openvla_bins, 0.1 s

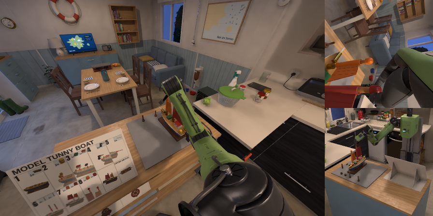R 80 -64 670, 50 43 75, -44 -62 65, 6, tips 15 31 125, 15 60 126, 7 45 63, -10 43 56. Base. Head -34 40. Camera 703, 0 -76 -64

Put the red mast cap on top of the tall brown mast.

128 129 129 128 128 128 0 128 128 128 128 128 128 128 128 128 128 128 128 128 128 128 128 128
